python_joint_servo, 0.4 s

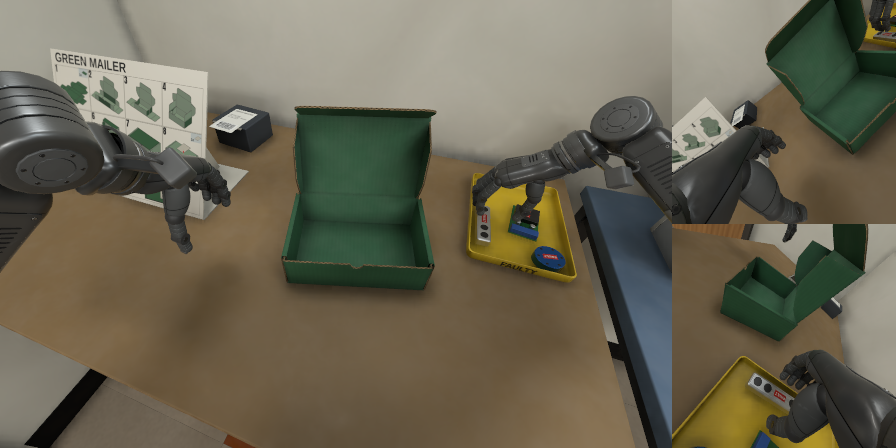R joints 78 48 -52 64 100 -85 -60, 593 -328 842, -1 0 -100, 32 95 0, 52, tips 15 14 125, 21 80 125, 4 80 126, -12 81 122, -27 83 109. L joints 72 47 -36 125 62 -102 41, 473 196 942, 0 0 -100, -97 26 0, 83, tips 15 2 124, 21 -96 125, 4 -96 125, -12 -97 121, -28 -97 106. Torso joints 180. Base. Head 0 37. Camera 165 0 1261, 69 0 -73, 0 -100 0
right.servo_j([1.367, 0.843, -0.900, 1.119, 1.741, -1.482, -1.051])
right.gripper.move(0.052)
right.move_thumb(0.015, 0.014, 0.125)
right.move_index(0.021, 0.080, 0.125)
right.move_middle(0.004, 0.080, 0.126)
right.move_ring(-0.012, 0.081, 0.122)
right.move_little(-0.027, 0.083, 0.109)
left.servo_j([1.249, 0.822, -0.627, 2.175, 1.085, -1.776, 0.720])
left.gripper.move(0.083)
left.move_thumb(0.015, 0.002, 0.124)
left.move_index(0.021, -0.096, 0.125)
left.move_middle(0.004, -0.096, 0.125)
left.move_ring(-0.012, -0.097, 0.121)
left.move_little(-0.028, -0.097, 0.106)
torso.move(0.180)
base.move(0.000, 0.000, 0.000)
head.move(0.001, 0.645)

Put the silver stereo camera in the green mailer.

right.servo_j([1.306, 0.844, -0.893, 1.107, 1.736, -1.439, -1.096])
right.gripper.move(0.060)
right.move_thumb(0.015, 0.010, 0.124)
right.move_index(0.021, 0.084, 0.125)
right.move_middle(0.004, 0.084, 0.125)
right.move_ring(-0.012, 0.084, 0.122)
right.move_little(-0.028, 0.087, 0.109)
left.servo_j([1.250, 0.821, -0.628, 2.174, 1.084, -1.777, 0.720])
left.move_index(0.021, -0.095, 0.125)
left.move_ring(-0.013, -0.096, 0.121)
left.move_little(-0.028, -0.098, 0.106)
